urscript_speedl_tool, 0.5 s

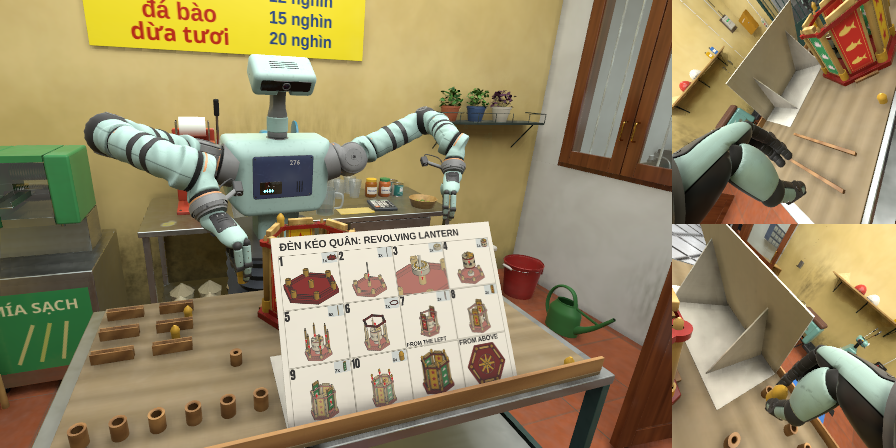R -153 316 625, 14 99 4, 62 -6 -79, 6, tips 13 26 104, 13 51 105, 6 38 53. L 311 318 1029, 0 100 0, 12 0 99, 29, tips 12 -19 104, 17 -60 106, 3 -60 105. Base. Camera 510, 1 33 94, 100 -3 0

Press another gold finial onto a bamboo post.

speedl(in_tool([0.088, -0.032, -0.093, 0.01, 0.01, -0.09]), a=5) # right
rq_move(255) # right
set_thumb([0.000, 0.000, 0.000]) # right
set_index([0.000, 0.000, 0.000]) # right
set_middle([0.000, 0.000, 0.000]) # right
speedl(in_tool([0.000, 0.001, 0.000, 0.00, 0.00, 0.00]), a=5) # left
rq_move(163) # left
set_thumb([0.000, 0.000, 0.000]) # left
set_index([0.000, 0.000, 0.000]) # left
set_middle([0.000, 0.000, 0.000]) # left
set_base([0.000, 0.000, 0.000])
